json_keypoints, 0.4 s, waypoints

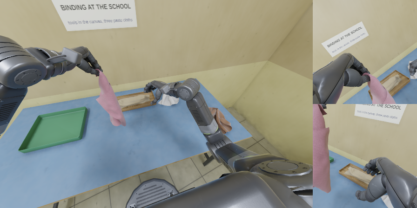R 482 -100 281, 20 52 -83, 93 18 34, 60, tips 15 9 124, 21 84 125, 4 84 126, -12 85 122, -28 87 109. L 492 91 452, 39 -30 -87, -86 20 -46, 0, tips 14 -40 126, 21 -52 126, 3 -50 126, -12 -47 121, -28 -49 109. Base. Camera 70 -22 664, 66 -19 -73, -27 -96 0
{"right": {"points": [457.8, -162.5, 380.9, 445.0, -107.6, 267.6, 519.1, -93.4, 294.5], "thumb": [14.7, 9.0, 124.3], "index": [21.1, 84.1, 125.3], "middle": [3.9, 84.0, 125.7], "ring": [-12.3, 84.7, 121.9], "little": [-27.9, 87.0, 109.2]}, "left": {"points": [444.6, 127.3, 556.2, 482.9, 93.0, 447.3, 500.2, 88.9, 456.5], "thumb": [14.0, -39.6, 125.6], "index": [21.2, -52.3, 126.2], "middle": [3.2, -50.4, 125.7], "ring": [-12.4, -46.8, 121.2], "little": [-27.9, -49.5, 109.2]}, "base": [0.0, 0.0, 0.000]}

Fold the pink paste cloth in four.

{"right": {"points": [457.8, -162.5, 380.8, 444.9, -107.6, 267.5, 519.3, -93.3, 294.5], "thumb": [14.8, 9.0, 124.3], "index": [21.0, 84.3, 125.1], "middle": [3.9, 84.2, 125.7], "ring": [-12.2, 84.8, 121.9], "little": [-27.7, 87.2, 109.2]}, "left": {"points": [444.7, 127.4, 556.2, 482.8, 93.0, 447.3, 500.3, 88.9, 456.6], "thumb": [16.8, -59.0, 119.1], "index": [19.9, -40.5, 122.3], "middle": [3.9, -46.3, 123.8], "ring": [-12.4, -46.6, 121.1], "little": [-27.8, -50.2, 109.2]}}
